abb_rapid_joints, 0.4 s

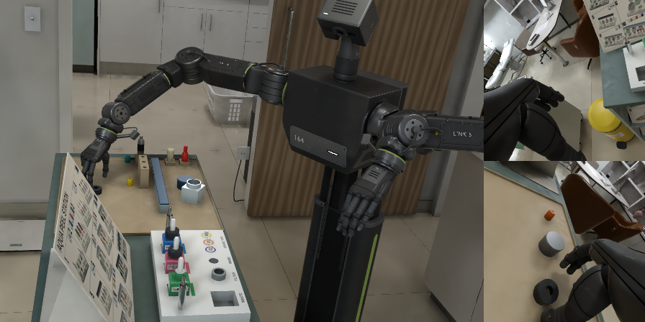R joints 97 82 -123 83 114 -30 -31, 492 -502 53, 0 0 -100, 96 28 0, 58, tips 12 4 104, 20 75 105, 6 75 105, -8 33 55, -18 33 49. L joints -3 105 16 123 86 -63 42, 453 343 290, 0 0 -100, -100 0 0, 81, tips 13 10 103, 18 -89 104, 3 -90 105, -11 -90 102, -24 -88 86. Torso joints 783. Base. Camera 1403 860 836, -69 -61 -39, -69 71 11
T_ROB_R: MoveAbsJ [96.7,82.1,-122.8,83.2,114.0,-29.7,-30.6], vmax, fine, tool0;
T_ROB_R: g_MoveTo 57.9;
T_ROB_R: Set_thumb [12.3,4.2,104.1];
T_ROB_R: Set_index [20.3,74.6,105.1];
T_ROB_R: Set_middle [5.5,74.7,105.2];
T_ROB_R: Set_ring [-8.4,33.4,55.1];
T_ROB_R: Set_little [-17.8,33.3,49.5];
T_ROB_L: MoveAbsJ [-3.2,105.0,15.7,123.2,85.7,-62.5,41.6], vmax, fine, tool0;
T_ROB_L: g_MoveTo 80.6;
T_ROB_L: Set_thumb [12.6,10.3,103.3];
T_ROB_L: Set_index [17.7,-89.0,104.3];
T_ROB_L: Set_middle [3.3,-89.5,105.3];
T_ROB_L: Set_ring [-10.6,-90.1,102.1];
T_ROB_L: Set_little [-23.7,-87.9,85.7];
Set_torso [783.3];
Set_base [0.0,0.0,0.0];

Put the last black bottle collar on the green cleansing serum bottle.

T_ROB_R: MoveAbsJ [92.5,79.6,-122.4,80.5,119.2,-26.8,-34.9], vmax, fine, tool0;
T_ROB_R: g_MoveTo 58.2;
T_ROB_R: Set_thumb [11.9,3.7,104.1];
T_ROB_R: Set_index [20.1,75.0,105.0];
T_ROB_R: Set_middle [5.5,74.9,105.3];
T_ROB_R: Set_little [-18.5,33.4,49.0];
T_ROB_L: MoveAbsJ [-3.3,105.0,15.7,123.2,85.7,-62.5,41.6], vmax, fine, tool0;
